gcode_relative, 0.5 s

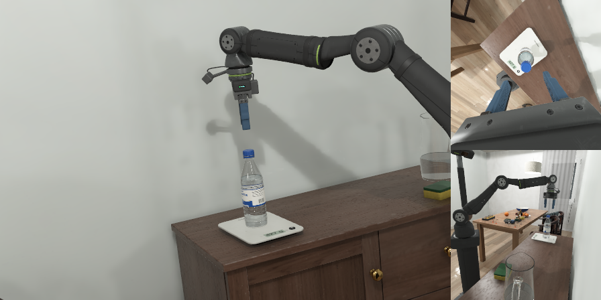R 203 700 1112, 1 1 -100, 92 40 1, 70. Camera -1491 32 1421, 90 39 -20, 37 -92 -12

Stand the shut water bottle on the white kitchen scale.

G91 G1 X0.0 Y-0.1 Z7.3
